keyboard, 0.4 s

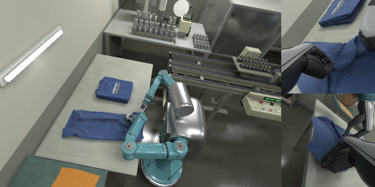R 155 1190 825, 0 100 0, -61 0 -79, 0, tips 15 38 125, 21 51 126, 3 47 124. L 51 1152 721, 1 100 0, 83 -1 -56, 0, tips 15 -48 120, 23 -55 124, 3 -53 124. Base. Camera 1219, 9 73 68, 99 -13 0

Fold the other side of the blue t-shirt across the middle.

L> a11 f2 s22 q1
